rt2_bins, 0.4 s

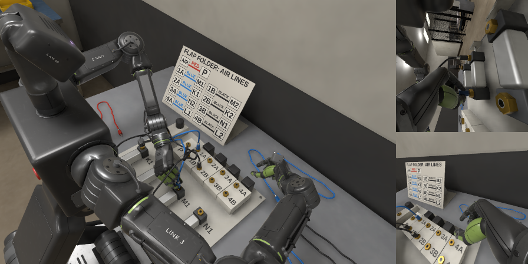R 470 -335 159, -16 66 -73, 97 24 0, 14, tips 15 27 124, 15 67 125, 6 44 74, -10 40 66, -22 39 60. L 263 -170 71, 26 -67 -70, 83 52 -18, 0, tips 8 -37 124, 16 -58 126, 7 -45 63, -10 -43 56, -22 -42 51. Base. Camera -28 -564 826, 48 51 -71, 76 -64 6

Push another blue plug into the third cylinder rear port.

0 128 128 128 128 128 128 218 128 128 128 128 128 128 128 128 128 128 128 128 128 128 128 128 128 123 126 133 128 255 128 128 128 128 128 128 128 128 128 128 128 128 128 128 128 128 128 128
